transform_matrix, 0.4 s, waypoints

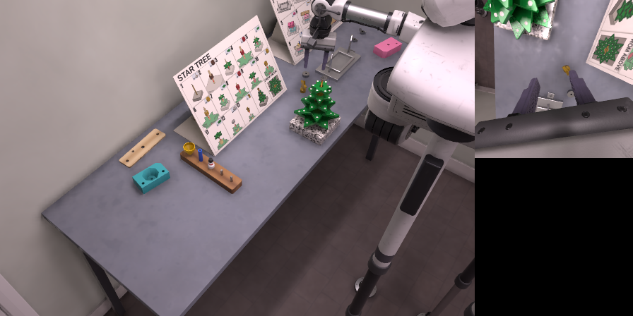R 592 -331 957, -3 7 -100, 93 37 0, 50. Base. Camera 113 850 1948, 36 -53 -77, -83 -56 -1
matrix: -0.372 0.928 -0.032 0.592 0.925 0.373 0.072 -0.331 0.079 -0.003 -0.997 0.957; gripper: 0.050
base: 0.000 0.000 0.000

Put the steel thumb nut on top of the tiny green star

matrix: -0.306 0.952 0.004 0.668 0.952 0.306 0.001 -0.438 0.000 0.004 -1.000 0.851
